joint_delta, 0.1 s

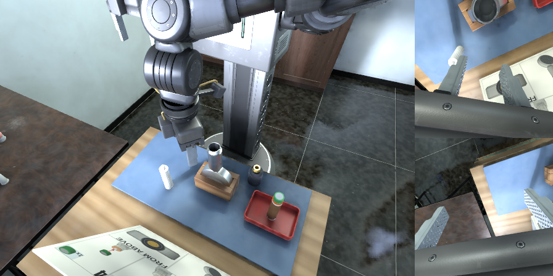R joints 128 20 -84 124 -84 40 -162, 370 -113 356, 0 0 -100, 0 100 0, 110. L joints 119 18 -115 100 -70 24 135, 528 153 223, 0 0 -100, 57 82 0, 48. Torso joints 690. Camera 761 380 623, -54 -40 -74, -55 83 -4

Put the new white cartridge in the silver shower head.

R500501500500500500500500 L486420498425515517511500
